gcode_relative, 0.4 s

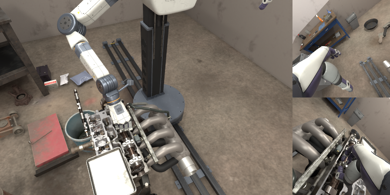R 433 -440 742, -1 0 -100, 99 10 -1, 7, tips 17 31 106, 18 63 108, 6 44 74, -10 40 66, -22 39 60. L 625 -13 1258, 0 0 -100, -100 0 0, 96, tips 15 12 123, 21 -106 124, 4 -106 125, -13 -107 122, -28 -104 102. Base. Camera 920 -563 1474, -61 29 -74, 44 90 -1

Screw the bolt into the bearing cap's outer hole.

T1 G91 G1 X1.2 Y-1.6 Z-0.1 A-0.4 B0.0 C21.2 S7.4
